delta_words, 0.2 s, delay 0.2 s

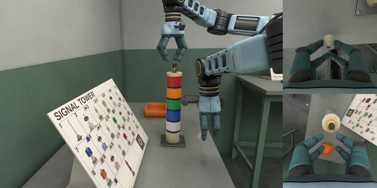R 119 62 800, -1 100 0, -96 -1 -27, 30, tips 18 -23 131, 19 23 131, -19 23 131, -19 -23 131. L 221 300 608, 6 100 -4, 22 3 98, 20, tips 19 16 130, 19 -20 131, -19 -6 127, -19 6 127. Base. Camera 407, 0 25 97, 100 2 0

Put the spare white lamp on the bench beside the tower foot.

R right 1 down 18 near 19 tipright 1 open 1t500500500i500500500m500500500r500500500 L right 34 down 8 away 89 tipaway 13 ccw 48 tipright 6 close 15t500488495i500522492m500507497r500493497 B500500500
